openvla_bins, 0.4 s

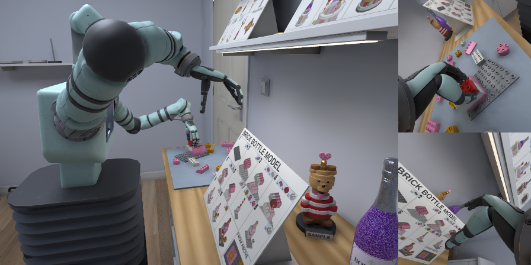R 56 -71 650, 23 97 5, 97 -22 -14, 81, tips 13 -10 103, 18 89 104, 3 89 105. L -38 52 1308, 2 96 29, -59 -22 77, 27, tips 13 -19 104, 18 -59 105, 3 -59 106. Base. Camera 504, -2 -96 -29

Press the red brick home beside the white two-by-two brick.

128 128 128 128 128 128 255 128 128 128 128 128 128 128 128 128 128 130 129 126 128 129 40 128 130 129 128 126 128 128 128 128 128 128 128
